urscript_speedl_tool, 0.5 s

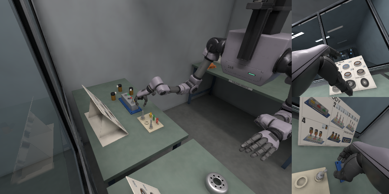R -39 658 913, -7 100 -3, -98 -7 16, 34, tips 15 22 124, 23 72 125, 5 72 125, -11 40 66, -27 37 59. L 406 506 389, -79 58 -21, 41 75 51, 96, tips 15 12 123, 26 -105 124, 5 -106 125, -16 -106 122, -40 -102 103. Base. Camera 786, 0 54 84, 100 0 0

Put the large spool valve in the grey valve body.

speedl(in_tool([0.028, -0.025, 0.018, 0.00, 0.00, 0.11]), a=5) # right
rq_move(163) # right
set_thumb([0.000, 0.000, 0.000]) # right
set_index([0.000, 0.000, 0.000]) # right
set_middle([0.000, 0.000, 0.000]) # right
set_ring([0.000, 0.000, 0.000]) # right
set_little([0.000, 0.000, 0.000]) # right
speedl(in_tool([0.000, 0.000, 0.000, 0.00, 0.00, 0.00]), a=5) # left
rq_move(0) # left
set_thumb([0.000, 0.000, 0.000]) # left
set_index([0.000, 0.000, 0.000]) # left
set_middle([0.000, 0.000, 0.000]) # left
set_ring([0.000, 0.000, 0.000]) # left
set_little([0.000, 0.000, 0.000]) # left
set_base([0.000, 0.000, 0.000])
